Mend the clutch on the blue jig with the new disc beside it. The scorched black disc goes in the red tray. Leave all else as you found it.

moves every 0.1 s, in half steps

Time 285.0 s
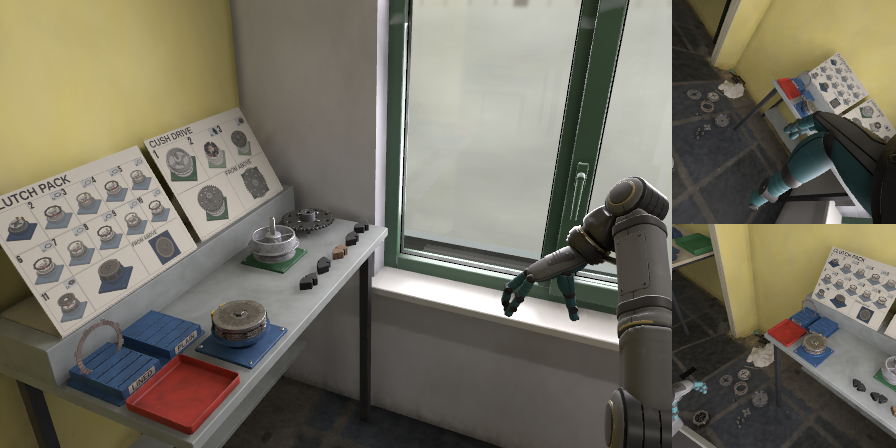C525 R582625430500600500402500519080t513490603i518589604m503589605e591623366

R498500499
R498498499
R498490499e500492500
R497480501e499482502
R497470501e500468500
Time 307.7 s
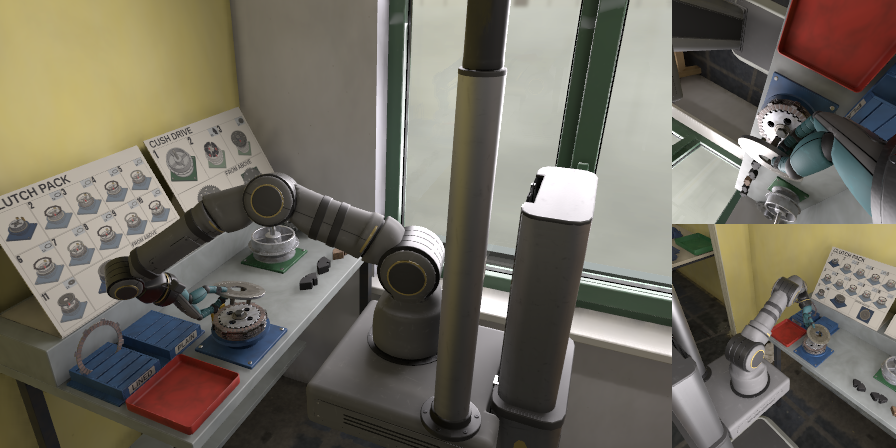C525 R441652490574502567499600499000t511532603i514542604m505544603e474589466

R494498542500486500500
R490496566500478500500
R486496584500472500500
R486498595500468500500e513490530
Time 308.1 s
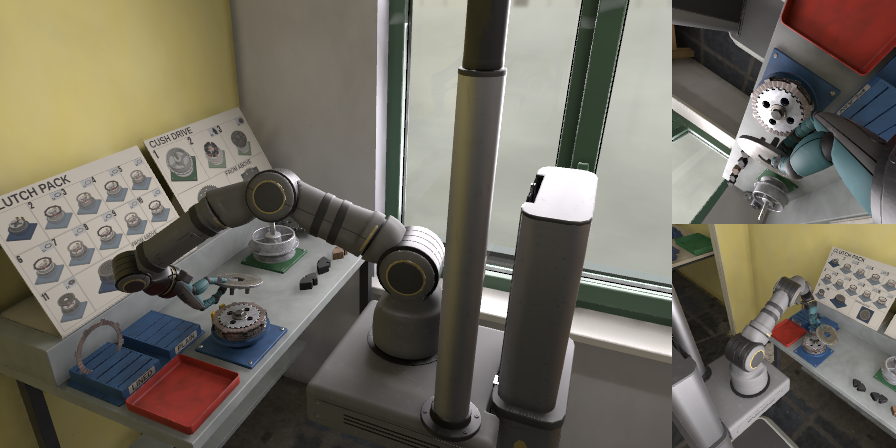C525 R439652501565502576499600499000t510532603i515542604m506544603e475588468

R485504598500468500500
R485510597500470500500
R485520592500472500500
R486530588500472500500i501487494
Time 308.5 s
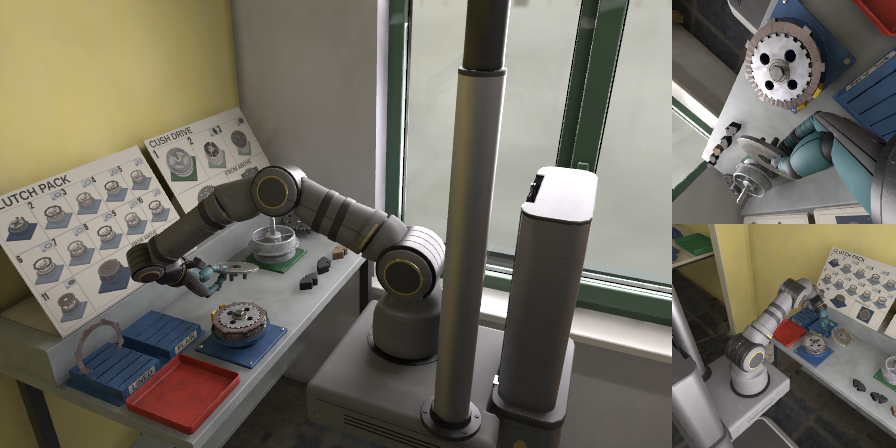C525 R436654517552502586499600498000t510532603i515542604m506544603e477588473

R485540586500474500500
R488546583497476501500i500488494m499495497
R488550576497478501500t504517493i497493496m498493496
R490550564497482503500
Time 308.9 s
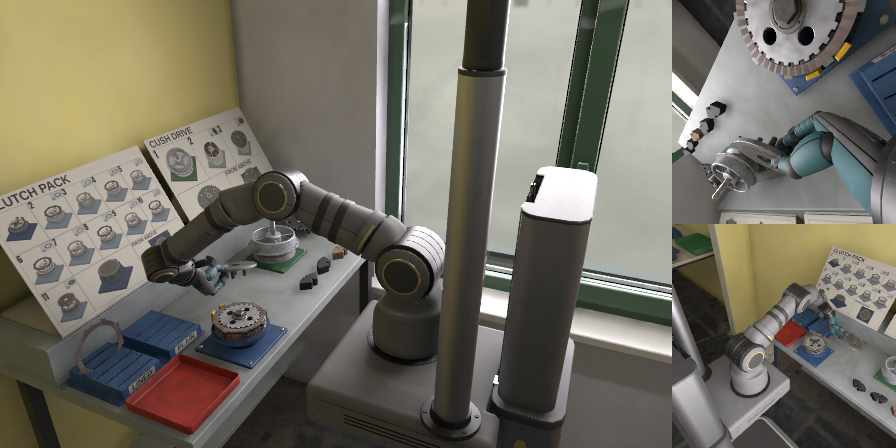C525 R433662530540503592499600497000t511532603i518542604m505545603e477592477

R493548551497486503500t505516493i499489494m499494497
R495548532495490502500
R497544520493494502500i498490495m500495498
R499542508490496503500
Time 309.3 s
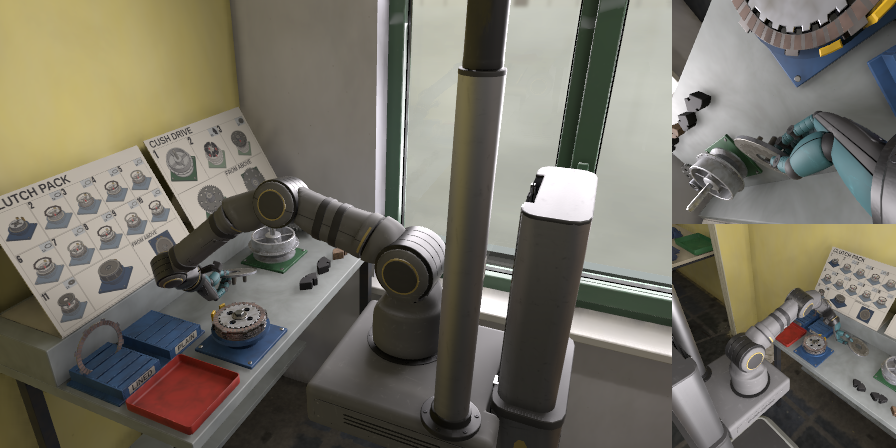C525 R432670536535506593499600494000t512532603i519542603m504546603e476597480

R501534504488498504500
R501526503485500507500
R501516503480500508500
R501512503477500511500
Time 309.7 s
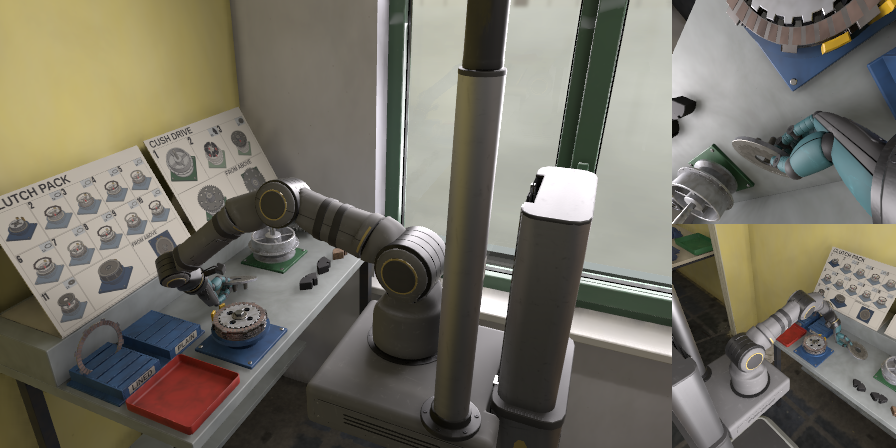C525 R432675536534516593495599485000t512532603i519542604m504545603e477598482

R501508503478500509500
R500506500483500507500
hold
hold
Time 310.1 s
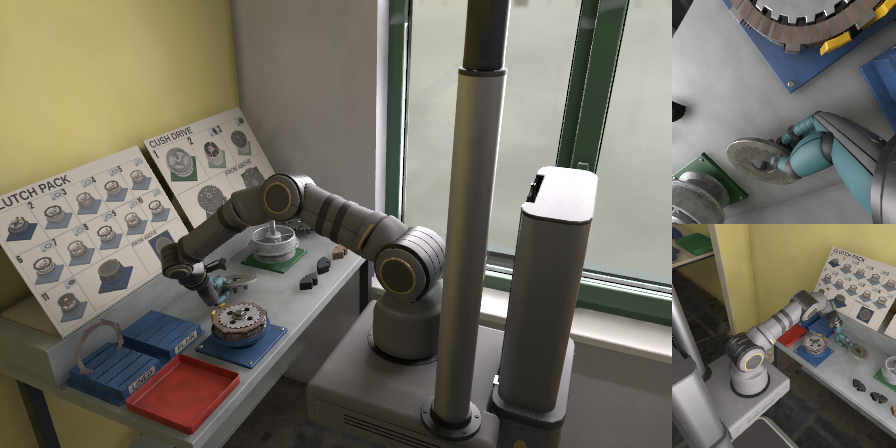C525 R432676536534525591491597476000t512533603i519542604m504546604e479596484

hold
R502498505493500502500t503513495
R504498508485500505500t501506498i499495498m500497499
R505498510478500509500t500499500i500501500m500501500
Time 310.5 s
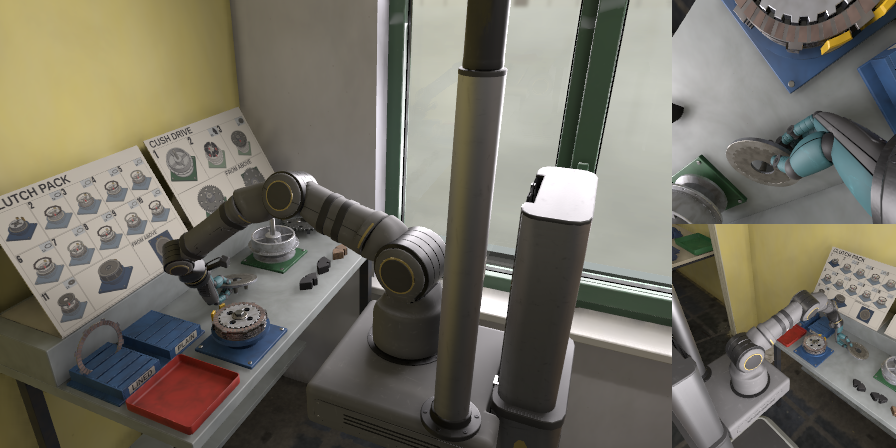C525 R432676536533530589490595472000t512532603i520543604m504546604e480596485

R503500510473500512500
R502504505468500512500t500499500i500501500m500502500e531494538
R501508503466500513500t500498500i500502500m500502500
R499508497468500512500t500496500i500503500m500504500
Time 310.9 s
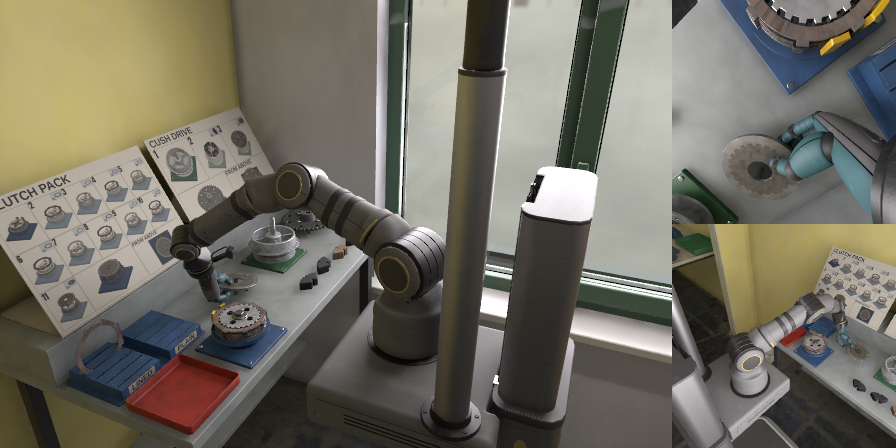C525 R432678537531548582483588455005t512529603i520546604m504548604e484594491

R495506490473500512500t500492501i501510500m500506501
R492504480480500508500t501494501i500511500m501506501
R490500473486500504500i500511500m501505501
R490488473489500502500i500505500
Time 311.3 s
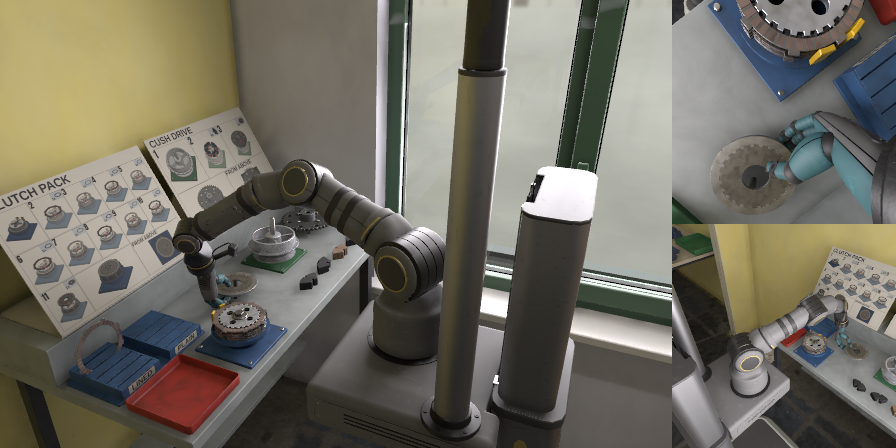C525 R431679533529558576480582446021t513523604i520558605m505555605e487594494

R491474476488500504500i500500501
R494458481485500507500i500497501
R496448488482500509500
R498458493485500505500
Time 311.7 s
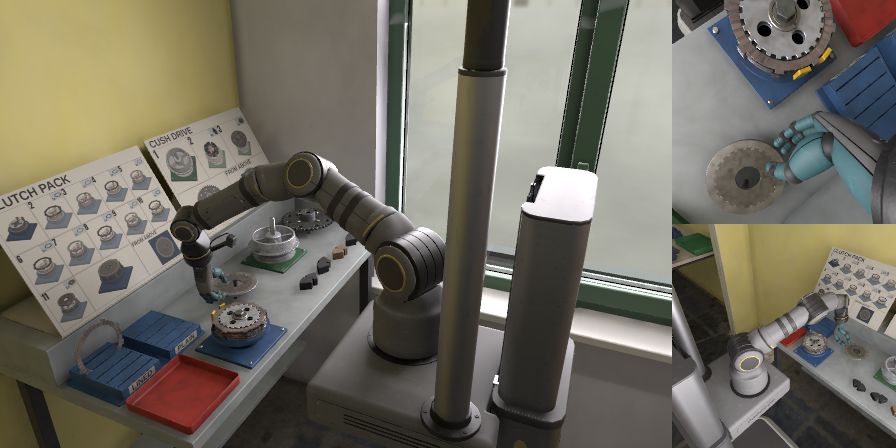C525 R430672530526565571477576439021t513523604i520556606m505556605e489591494

R499474497
hold
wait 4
R502500501
R503500499
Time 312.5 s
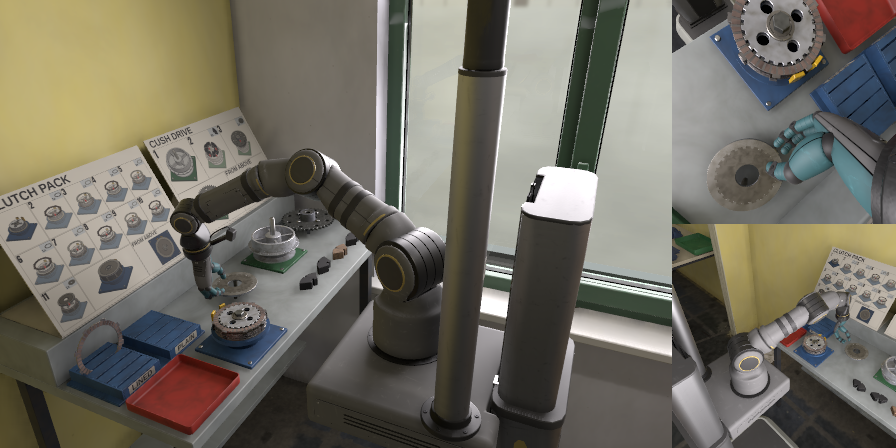C525 R430670530526567570477574437021t513523604i520556606m505556605e490589495

hold
hold
R500500500
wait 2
R501484485497506501500t500502500i500498500m500498500
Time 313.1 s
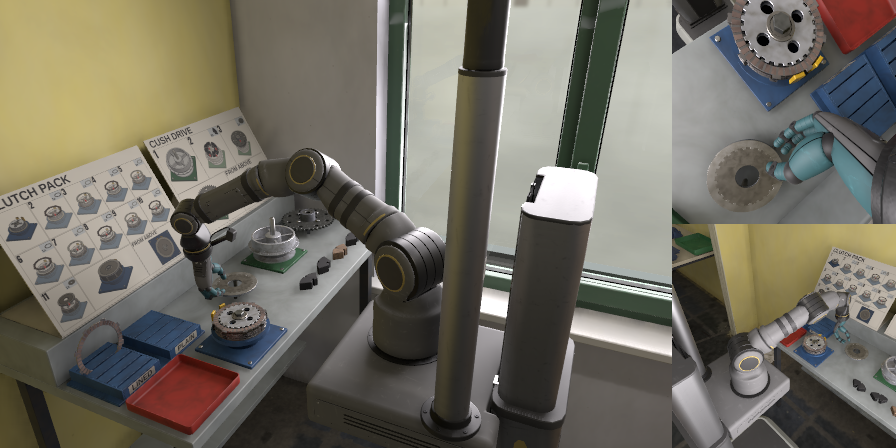C525 R430670529526567570477574437020t513523604i520556606m505556605e490589495

R502468469495510502500t501508499i499495499m500496499
R502444446492518504500t500501500i500497500m500498500
R503430425492524504500t500504499i500497499m500497499
R504430410492530504500t501514495i499492497m500493497
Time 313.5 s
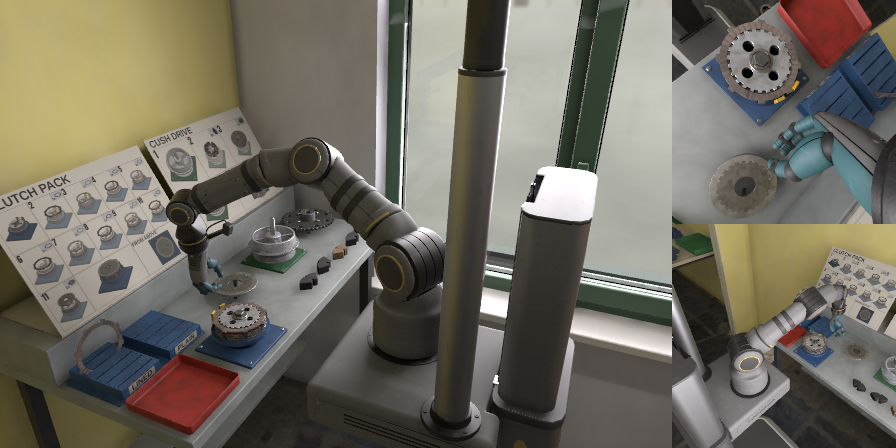C525 R430662520531570564469571438011t513528603i520551605m505552604e492583493

R506440398493532502500t500501500i500499500m500499500
R507460390495534502500t500506498i499497499m500497499
R507476382496534501500t499492503i501504502m500503502
R508488380497534501500e499470466
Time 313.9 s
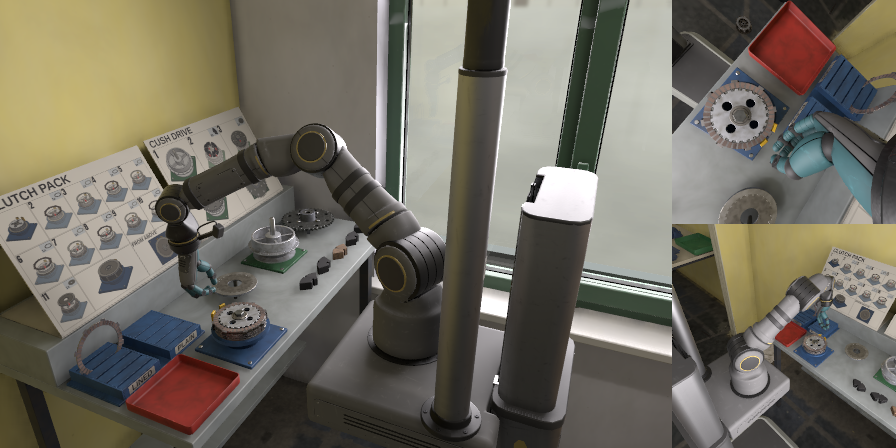C525 R432655501542572556456570443007t513531603i520550605m505551604e494575487

R509496384498534499500e496478469
R509506401498530499500
R508516422498524499500
R508528452500516500500
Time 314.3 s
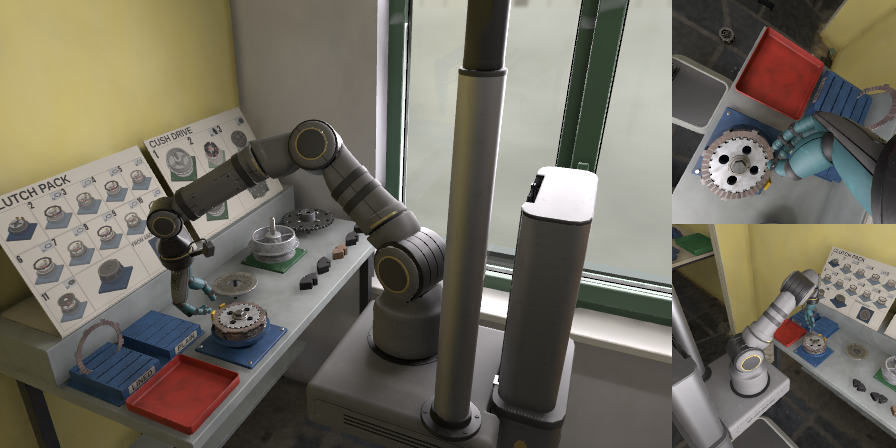C525 R433657485550572548448569451013t513526605i520552606m505552605e493572482

R509538475
R508546494
R508546501
R505534504
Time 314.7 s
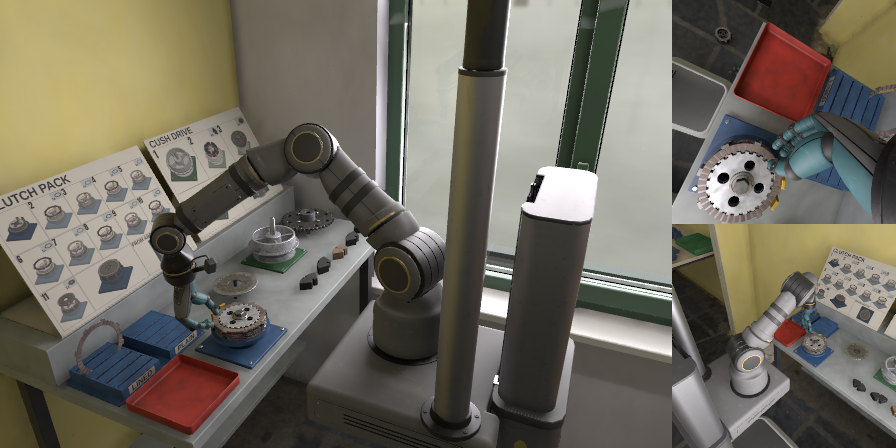C525 R435664483552572547447570452013t513526605i520552606m505552605e491573481

hold
hold
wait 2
R504504506
R509510510498500499500
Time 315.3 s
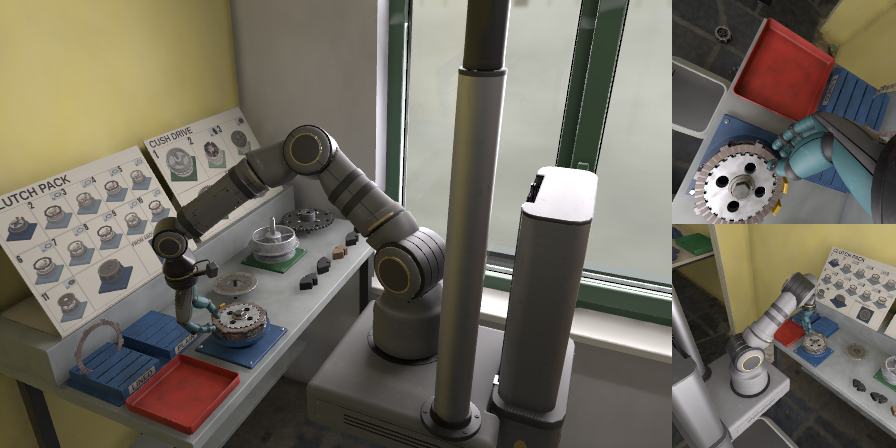C525 R435665484551572547446569452013t513526605i520552606m505552605e491574482

R511512510
R511508510
R508504507
R508498507
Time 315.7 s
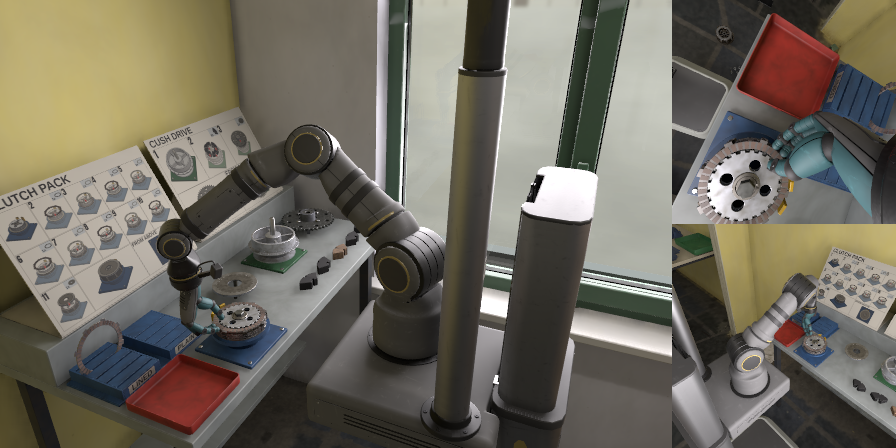C525 R437667485552572546447569451013t513526605i520552606m505552605e491574483

R506496506
R504492506
R503490503
R503488503
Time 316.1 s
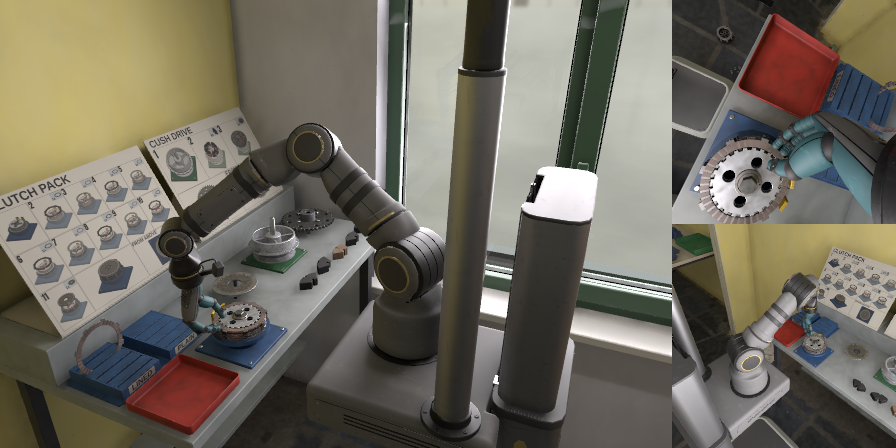C525 R437666486551572546447569451014t513526605i520553606m505554606e492574483

R505490504i499499499m500497499
R504492506
R506494506i499498499
R507494509m500496499
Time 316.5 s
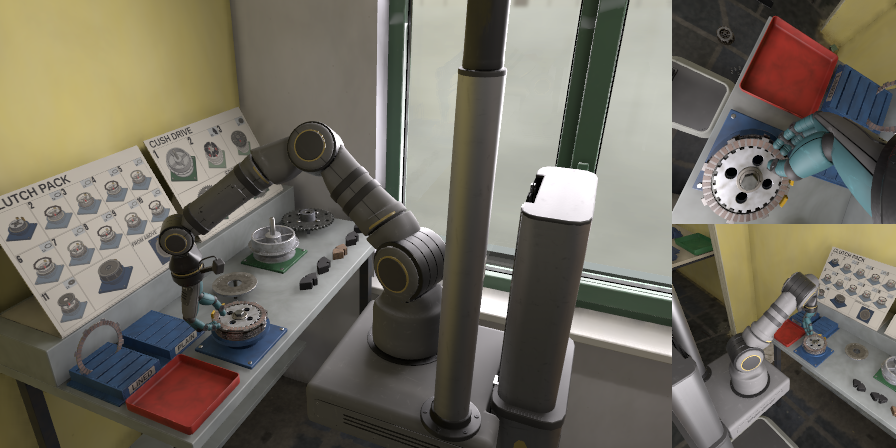C525 R437665486552572546447569451015t513526605i520553605m505555606e493573483

R509494510m500495498
R511496510
R512496513i500496499m500493497
R512498513i500495499m500491497
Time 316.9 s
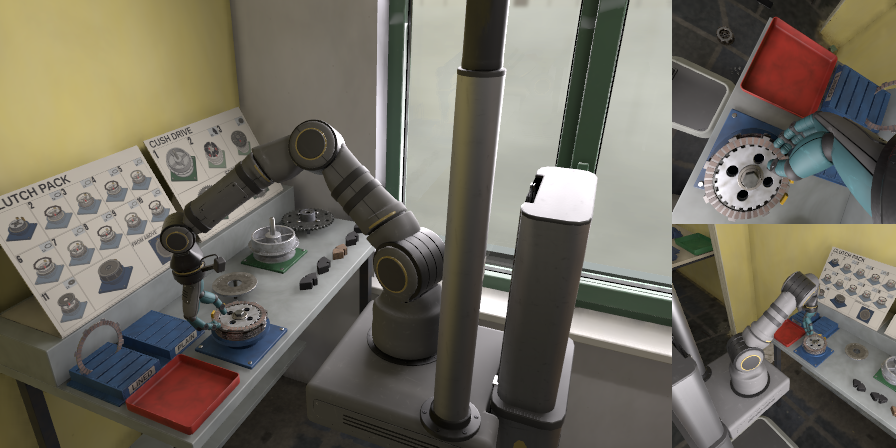C525 R438664486551573546446569451017t513526605i520556606m505557607e494572483

R511500510i500494499m500490496
R506502506i499493499m500488496
R504498501i499492499m500487495
R499490497503500497500i499492498m499486495
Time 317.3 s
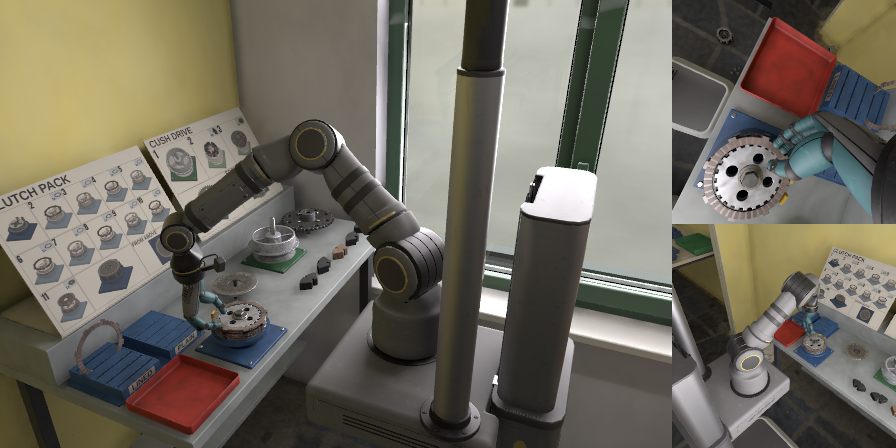C525 R438664486551573546446568451017t513526605i520554606m506557607e493572483

R494474494504500495500i499492498m499486494
R485462488506500494500i500501500m500501501
R489466490i500504501m500507503
hold
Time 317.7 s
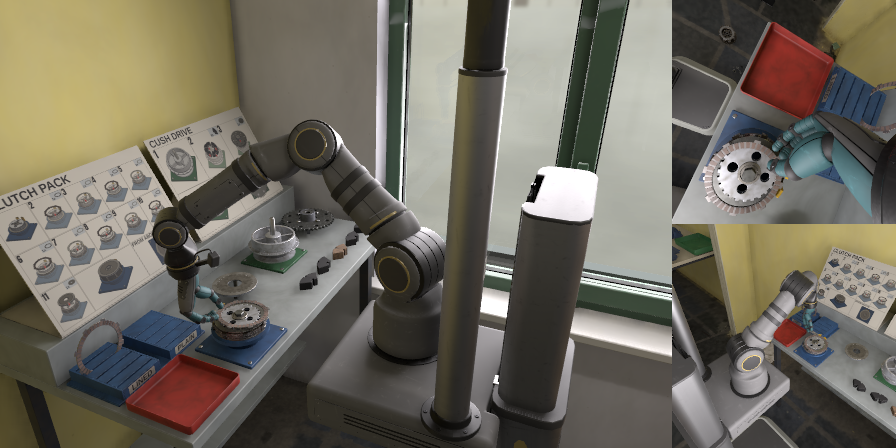C525 R436660485553570548448571453010t513526605i520550605m506548604e492572481

Rm500504501
hold
hold
R502514505497500503500
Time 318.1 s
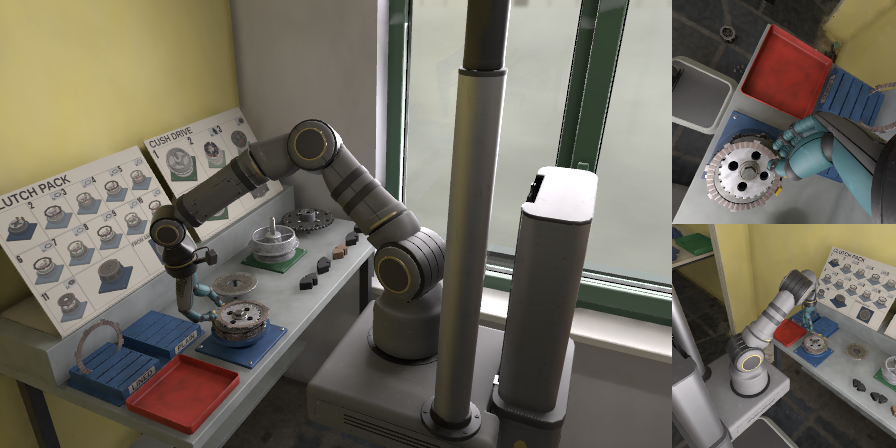C525 R436659485554570548448572453013t513526605i520552605m506552605e492571481

R503530510496500505500
R507534511
R507528511
R507518509499500502500
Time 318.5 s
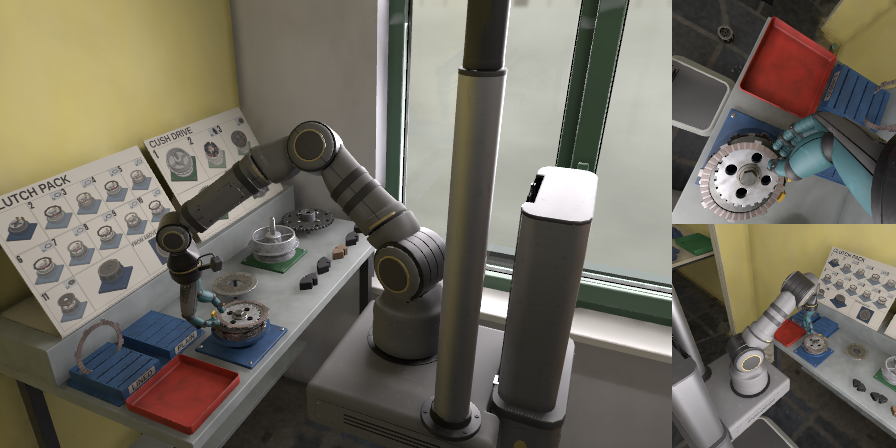C525 R437664486552571547447570452013t513526605i520552605m506552605e492572482

R508512507
R509506505
R507502505
R507498505
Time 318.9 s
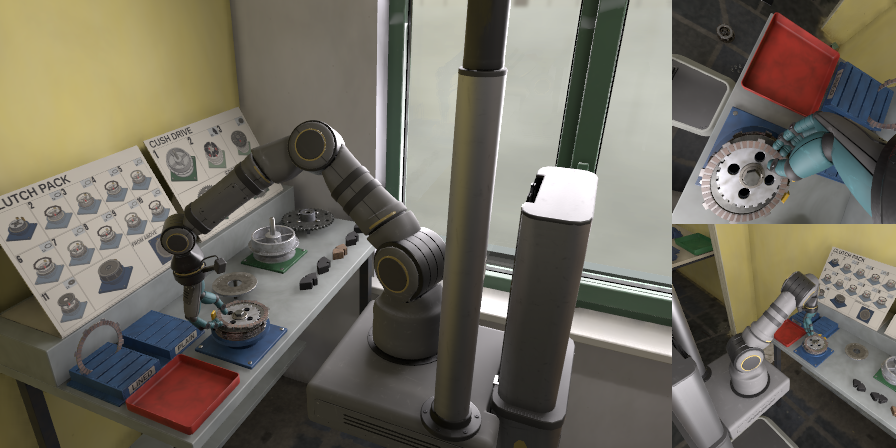C525 R438665487552572547447570452013t513526605i520552605m506553605e493572483

R509496505
R509496503
R509496503
R506500502m500497500
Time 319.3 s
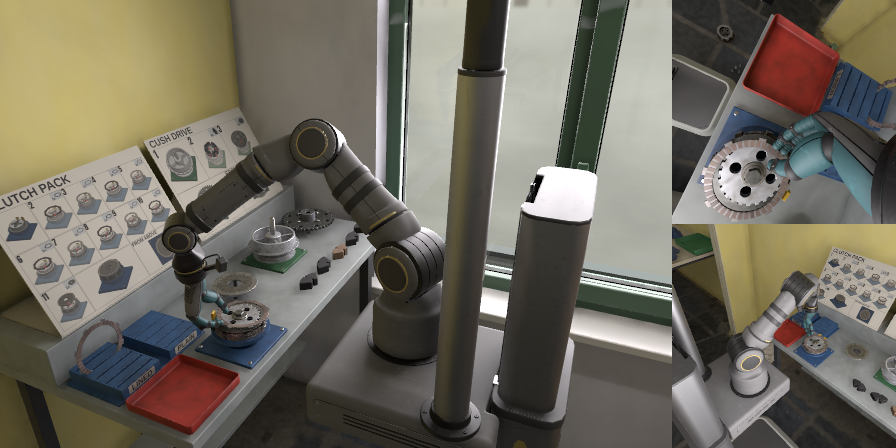C525 R439664487551572547446569452014t513526605i520552605m505555606e494571482

R503500499
R495496496m500495499
R492490493m500495499
R487474489501500496500
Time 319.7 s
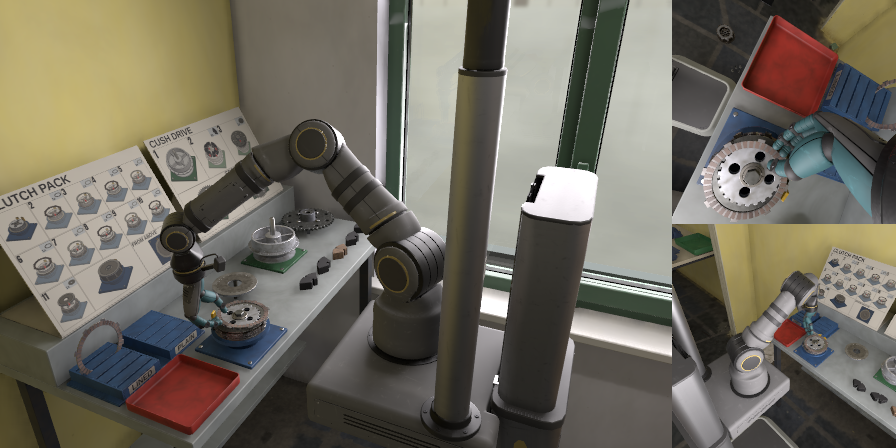C525 R438663486552572547447570452012t513526605i520552605m505551605e493572482

R485462488504500495500m500499500
R486466491m500502500
R493480495
hold
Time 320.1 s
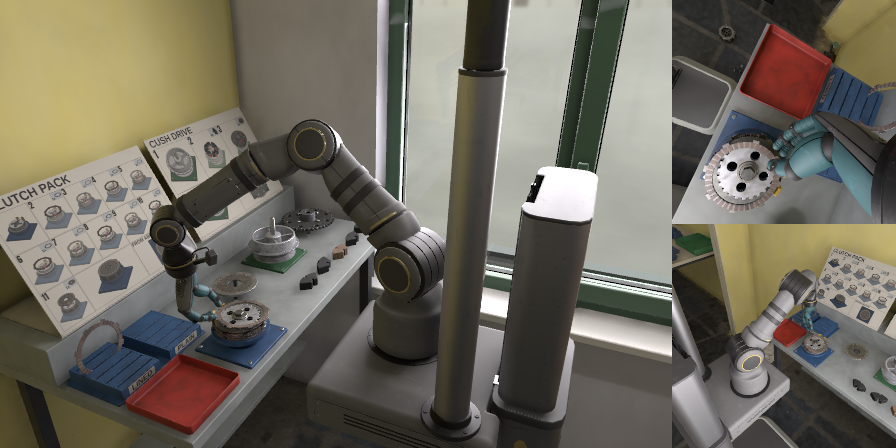C525 R436659485553570548448572453013t513526605i520552605m505552605e492571480

hold
hold
R504496506499514502500t500501500m500499500
R508492513499530504500e511496510
R516486522497552508500
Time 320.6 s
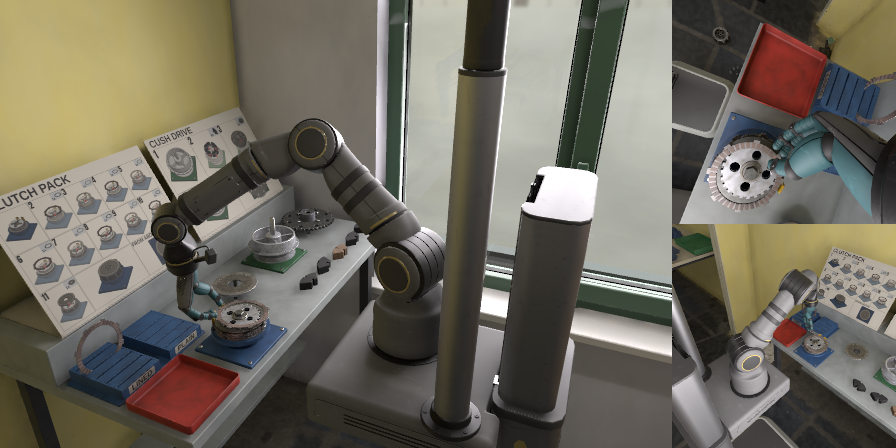C525 R437658486557571542443571458012t513527605i520552605m505551605e493571481

R520480528496566511500
R525478532496578511500
R524478534496582511500
R526482535497584509500
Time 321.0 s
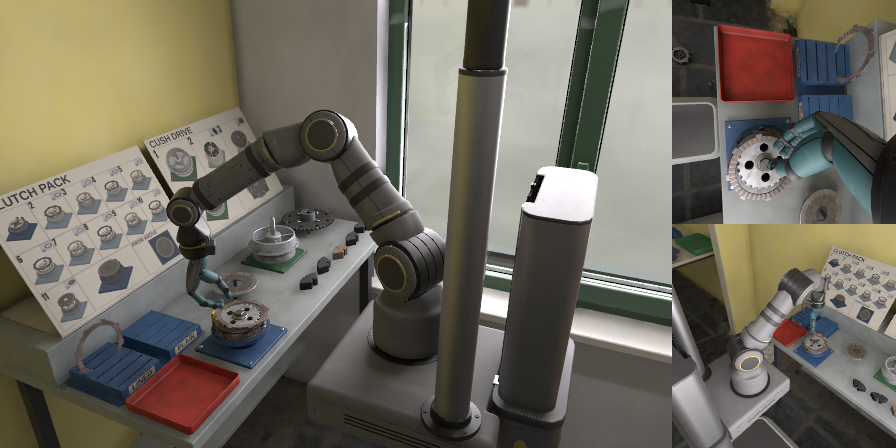C525 R441655490565575514426566486012t513527605i520552605m505551605e498567482

R526484535497584509500
R528486535497584508500
R529488533497584503500
R531492534498584499500
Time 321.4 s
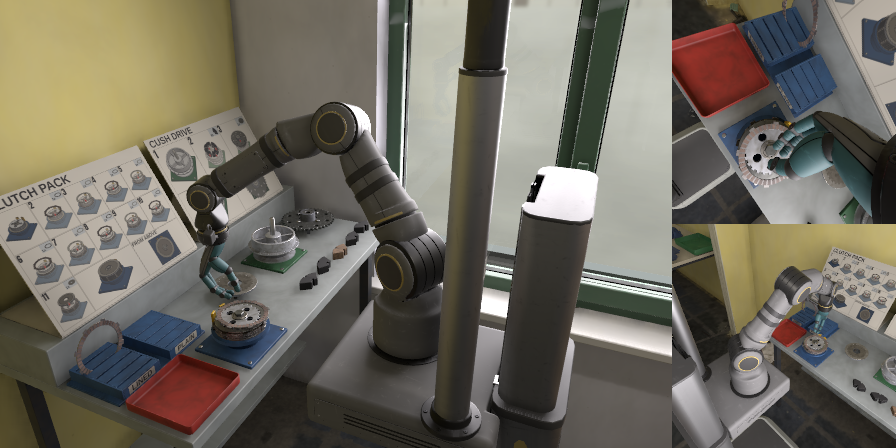C525 R445653494561577482426563521012t513527605i520552605m505551605e504564481

R531494534497584497500
R531496534495584496500
R531498532491584495500
R531500532487584494500
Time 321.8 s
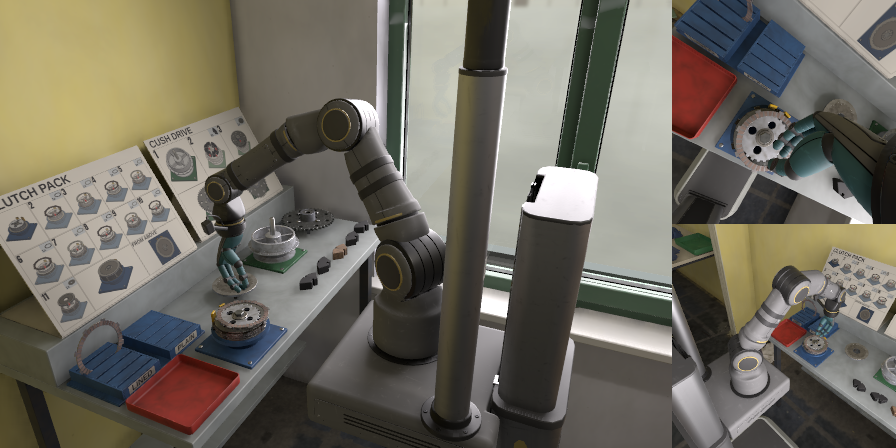C525 R450652498547575453445566551012t513527605i520552605m505551605e507562481

R531502532484582490500e517502517
R531504532481580489500e517506523
R533508533478580490500
R534510531475580493500
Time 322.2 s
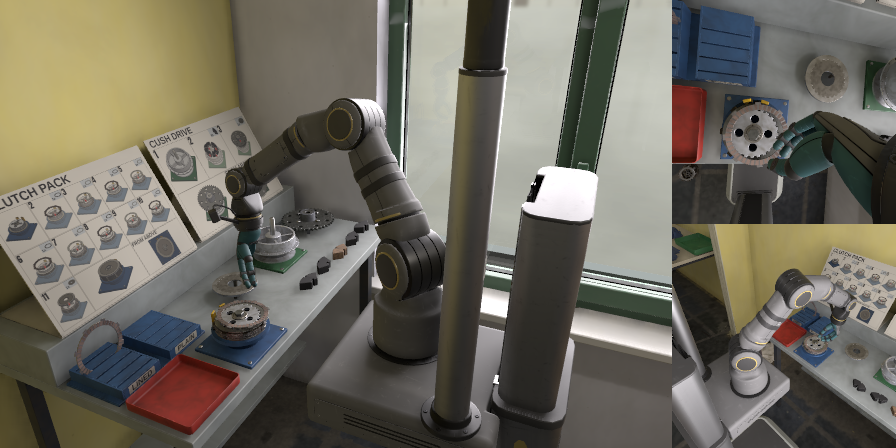C525 R454653503522566429477575562012t513527605i520552605m505551605e510562484

R534512529472578495500
R535516527468576500500
R533520526465576503500
R534526524464576506500
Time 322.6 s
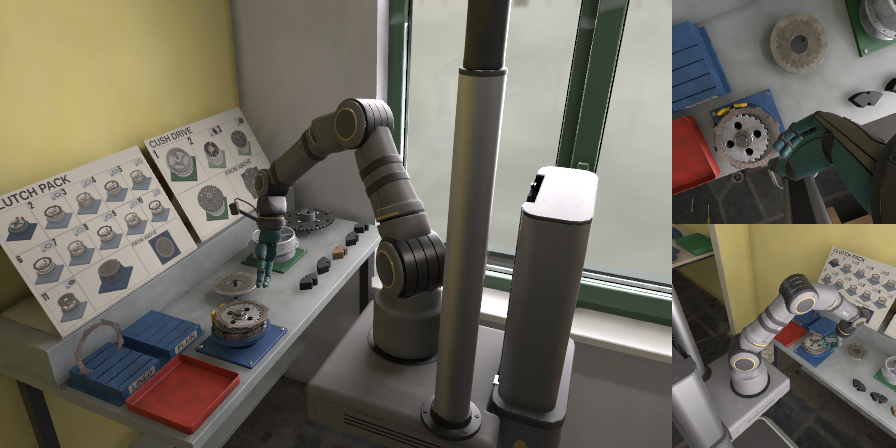C525 R459655507487552415503585552012t513527605i520552605m505551605e514563488

R534528524464574511500
R534532523463574515500
R533534522462574517500
R528536518465568515500
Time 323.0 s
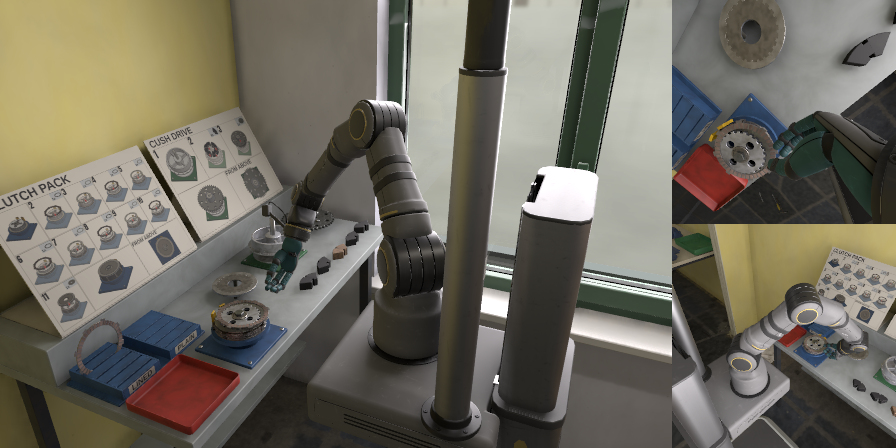C525 R463660510449531420513595529012t513527605i520552605m505551605e520565494

R521538512470558513500
R509544503480540510500
R500546494487524506500
R494536492
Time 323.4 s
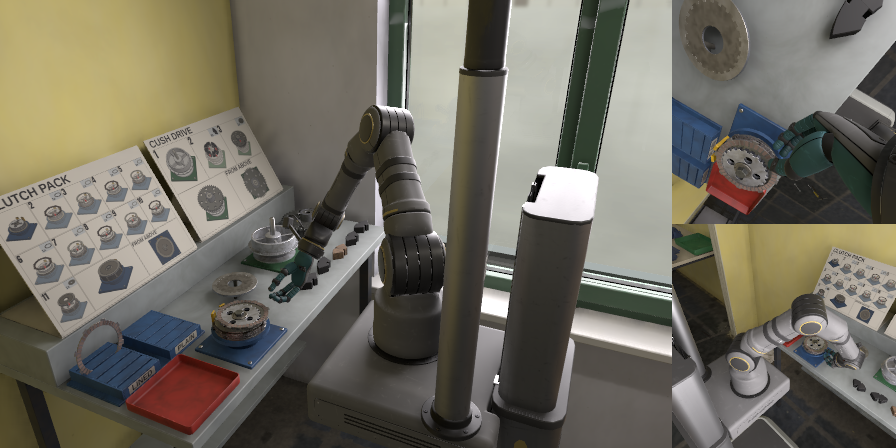C525 R464666511430519431513598514012t513527605i520552605m505551605e525569499

hold
hold
hold
hold
R494510498
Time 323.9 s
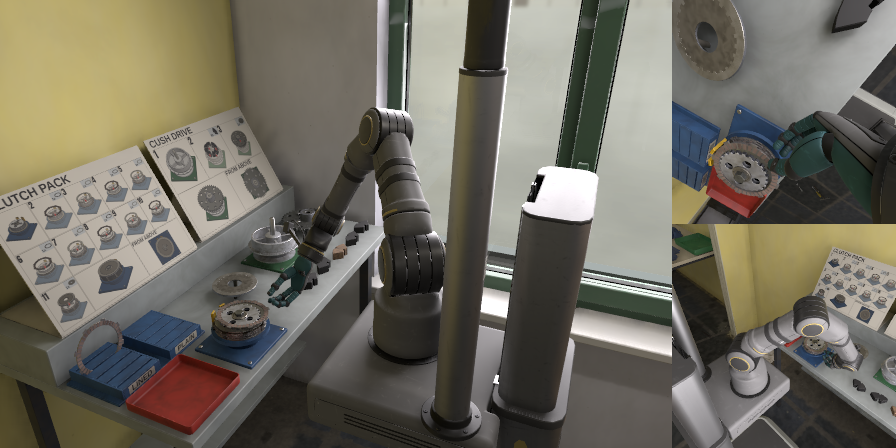C525 R463668511430519431513598514012t513527605i520552605m505551605e525571500

R487520494499500497500e498516512
R484522490
R482514490
R485506488
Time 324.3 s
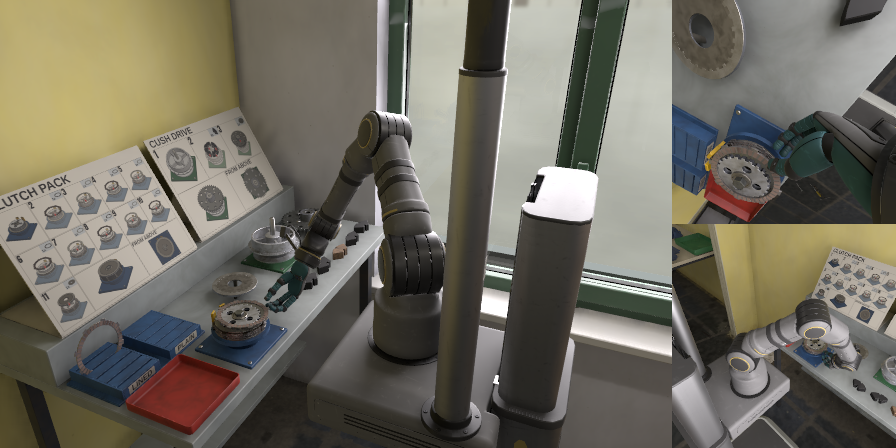C525 R461671509430519431514598513012t513527605i520552605m505551605e524573502

R484500486
R484498484
R486496487
hold
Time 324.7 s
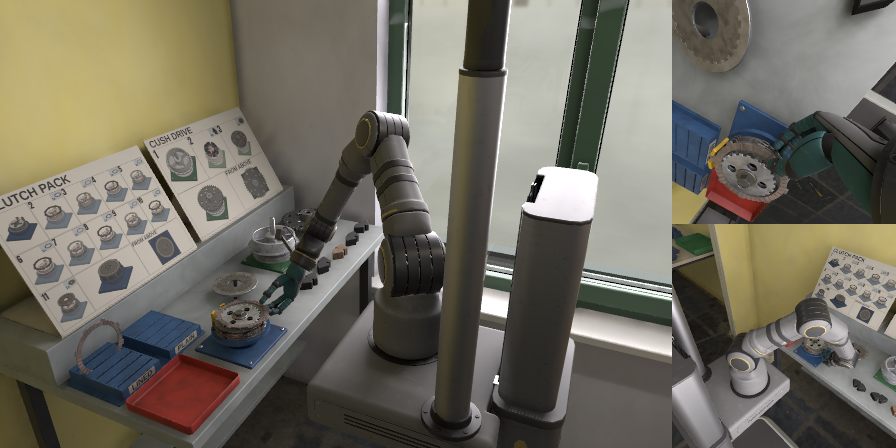C525 R459671507430519431514598513012t513527605i520552605m505551605e523573501

R495498496
hold
hold
hold
Rt500506500i500495500m500495500
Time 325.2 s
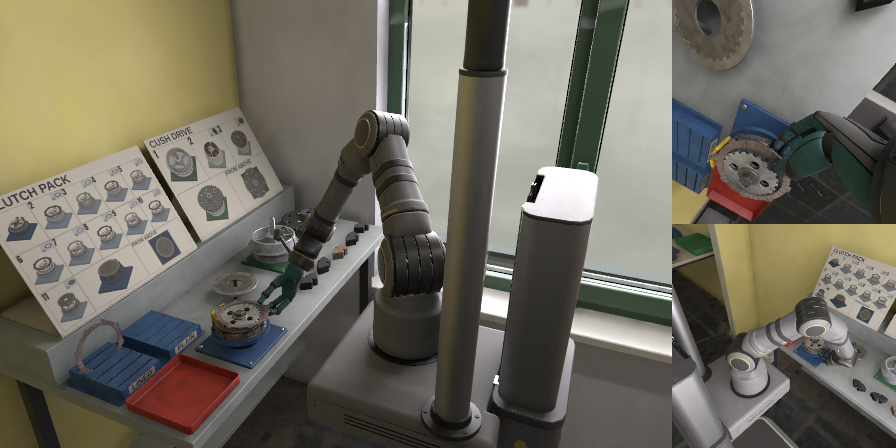C525 R458671506430519431514598513011t513527605i520552605m505551605e523572501

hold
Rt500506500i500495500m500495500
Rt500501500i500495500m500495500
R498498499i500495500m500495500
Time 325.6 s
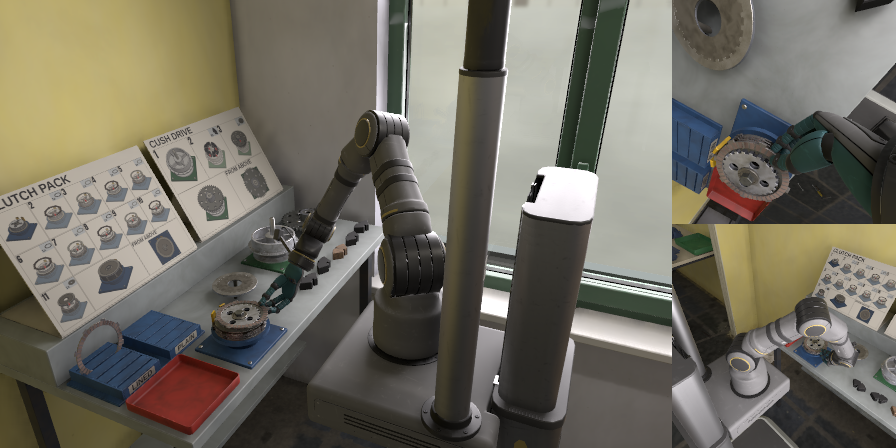C525 R458671507430519431514598513001t513532605i520545606m506545606e523572501

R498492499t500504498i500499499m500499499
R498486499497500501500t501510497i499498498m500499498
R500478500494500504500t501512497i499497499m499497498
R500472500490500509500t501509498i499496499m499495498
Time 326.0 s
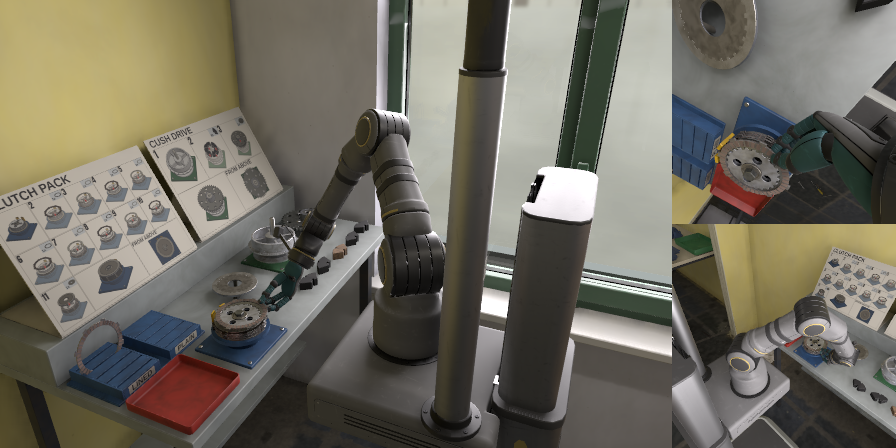C525 R458668506430517431513599511000t513535604i520545606m505546606e523572501

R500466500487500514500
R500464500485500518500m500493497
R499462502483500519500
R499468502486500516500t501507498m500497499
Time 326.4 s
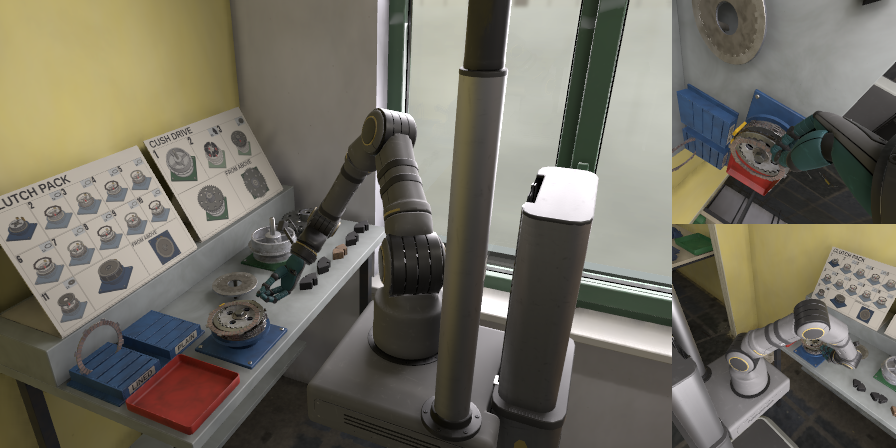C525 R458662506429504430503600503000t513537604i519544605m505542604e526572501

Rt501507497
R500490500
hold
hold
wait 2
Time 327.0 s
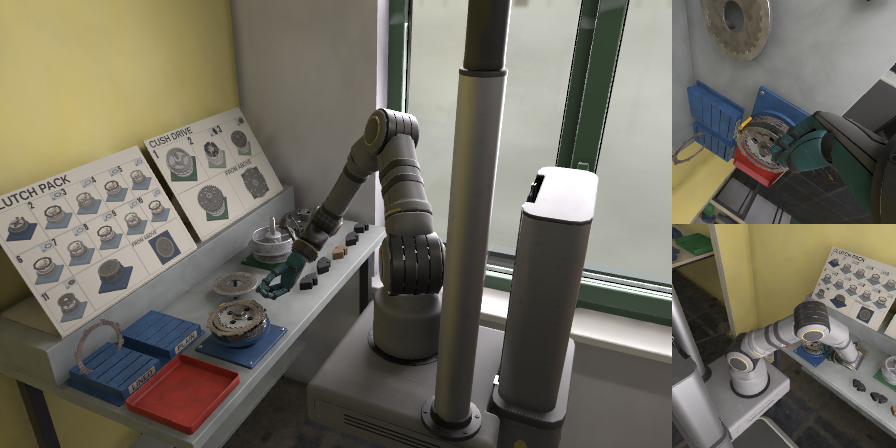C525 R458660506428500430500600500000t513537604i519544605m505543605e528572502

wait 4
R494496498508488496500
R489490494515476493500t500503499i500499499m500500499
R481482489530456487500t500496500i500504500m500505500
R472476482540442482500t500491501i501507501m500508501
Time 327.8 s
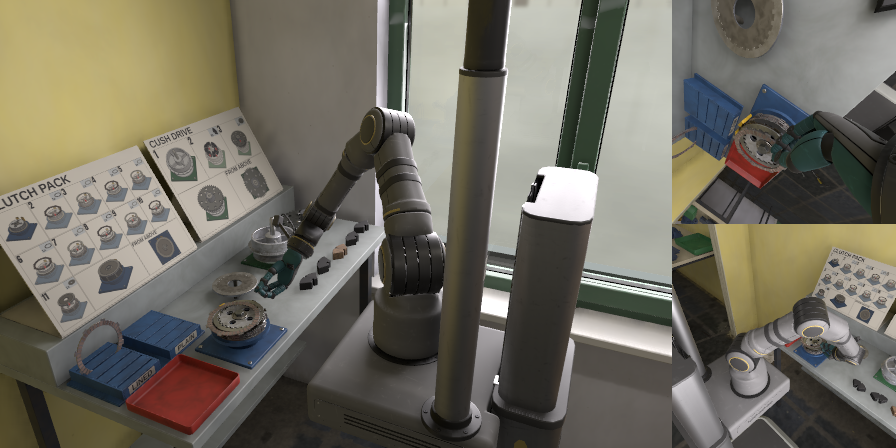C525 R457659505437508423503600508000t513536604i520545605m505544604e524571500

R467472480547432480500t500491501i500507501m500507501
R466472477550430479500i500504500
R466472477549428481500m500502500
R464474475548428485500
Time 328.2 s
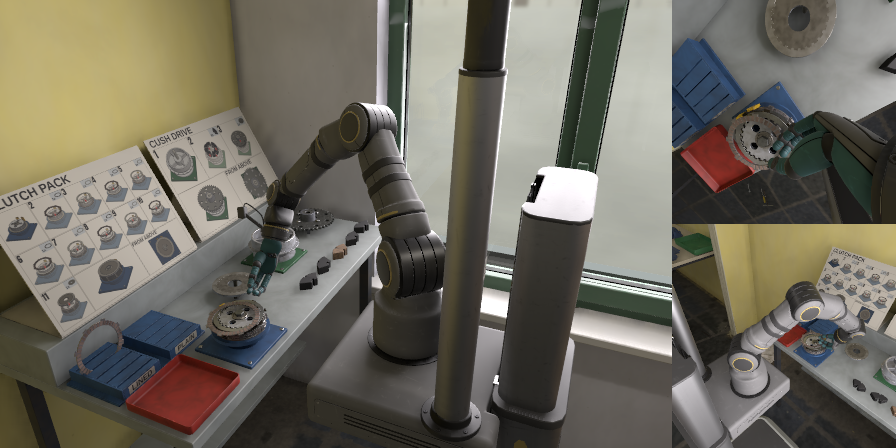C525 R453656501473536411505593536010t513528605i520551605m505551605e515566492

R463478472546424491500
R464480470544424496500
R464484469539420503500
R465486467536420506500
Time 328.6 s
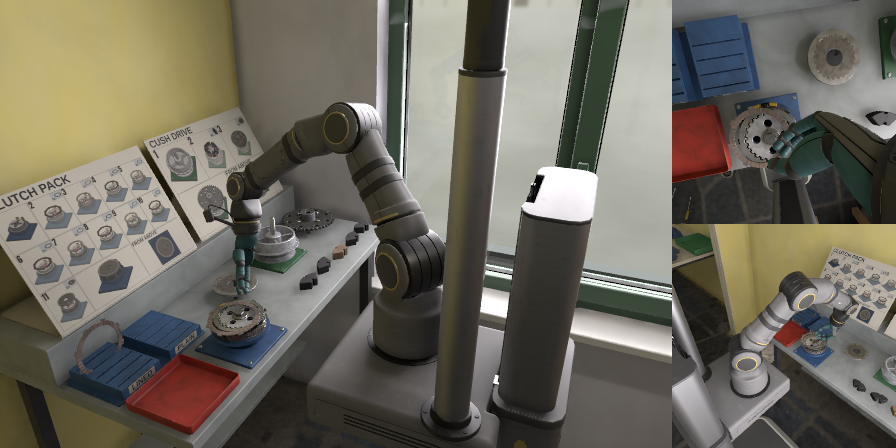C525 R449653497512559420487581557011t513528605i520551605m505552605e508564486

R466490465531418509500
R466492465526416509500
R466496465522414510500e482502485
R466498465516414508500
